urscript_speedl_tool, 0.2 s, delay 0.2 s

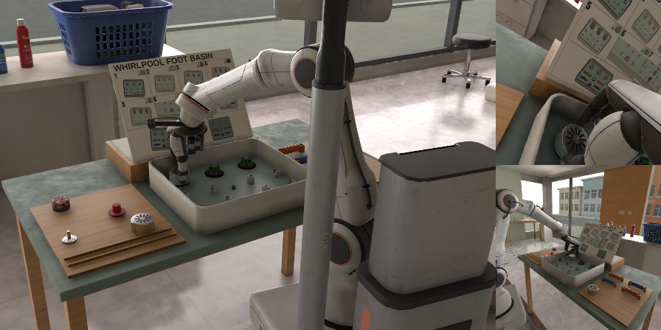R -185 703 1478, -2 100 3, -29 -3 96, 32, tips 21 30 177, 21 102 178, 9 64 89, -14 61 80, -31 60 72. Base. Camera 754, 1 42 91, 100 -2 0

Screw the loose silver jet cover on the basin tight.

speedl(in_tool([-0.001, 0.002, 0.000, 0.03, -0.05, 1.53]), a=5)
rq_move(224)
set_thumb([0.000, 0.000, 0.000])
set_index([0.000, 0.000, 0.000])
set_middle([0.000, 0.000, 0.000])
set_ring([0.000, 0.000, 0.000])
set_little([0.000, 0.000, 0.000])
set_base([0.000, 0.000, 0.00])
